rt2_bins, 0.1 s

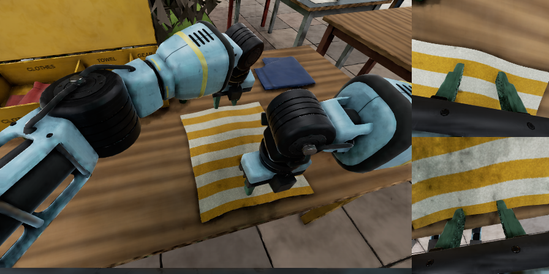R 375 -124 50, 0 0 -100, 26 -97 0, 49. L 653 -62 51, 25 7 -97, 26 -97 -1, 50. Base. Head 0 52. Camera 209 -1 440, 62 0 -79, 0 -100 0

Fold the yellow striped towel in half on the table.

0 128 127 123 128 128 128 141 128 128 122 128 128 128 140 128 128 128 128 128
